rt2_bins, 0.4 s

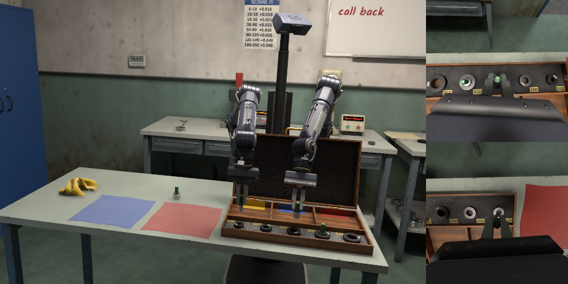R 663 -107 121, 15 1 -99, 7 -100 0, 13. L 660 92 121, 54 -6 -84, -10 -99 0, 15. Base. Camera 1860 5 636, -95 -18 -24, -19 98 3

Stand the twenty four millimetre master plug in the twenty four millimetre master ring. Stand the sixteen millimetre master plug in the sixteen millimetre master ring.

0 126 126 118 128 128 128 255 127 126 117 128 128 128 255 128 128 128
